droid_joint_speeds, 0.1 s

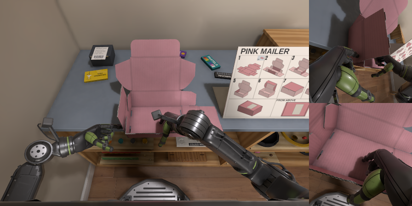R joints 19 26 -48 129 20 -91 72, 344 -27 27, -18 37 -91, 98 -5 -21, 66, tips 16 -8 122, 15 102 125, 6 43 74, -10 40 66, -21 39 60. L joints -25 26 10 123 92 -64 42, 298 135 87, -16 -99 -5, -88 11 47, 72, tips 15 12 123, 17 -106 124, 6 -44 74, -10 -40 66, -21 -39 60. Torso joints 352. Base. Head 0 54. Camera 92 1 571, 59 0 -81, 0 -100 0

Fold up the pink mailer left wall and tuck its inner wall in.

[0.00, 0.00, 0.00, 0.00, 0.00, 0.00, 0.00, 0.47, 0.000, 0.000, 0.000, 0.000, 0.000, 0.000, 0.000, 0.000, 0.000, 0.000, 0.000, 0.000, 0.000, 0.000, 0.000, -0.08, 0.08, 0.24, -0.34, 0.34, -0.14, -0.40, 0.28, 0.000, 0.000, 0.000, 0.005, 0.015, 0.002, 0.000, 0.000, 0.000, 0.000, 0.000, 0.000, 0.000, 0.000, 0.000, 0.000, 0.000, 0.000, 0.00, 0.00, 0.00]
